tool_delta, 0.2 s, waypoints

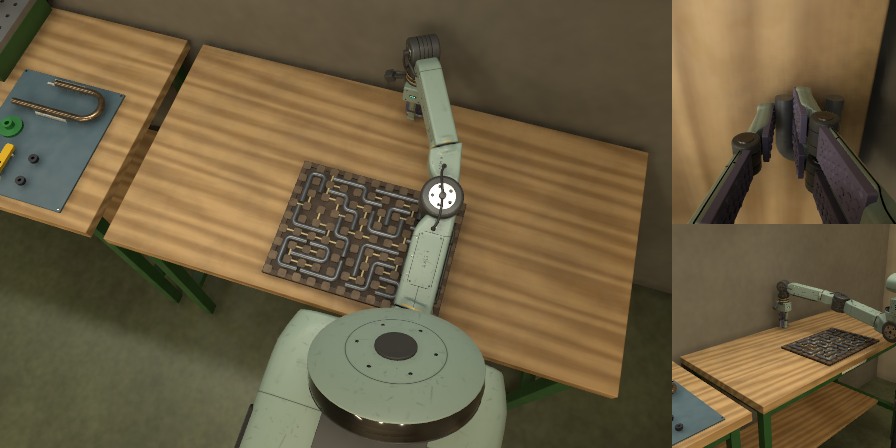R 169 1301 888, 0 100 0, 32 0 95, 13. Base. Camera 1332, -3 92 39, 100 3 0

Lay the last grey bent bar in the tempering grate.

R501496480500499498487 B500500500
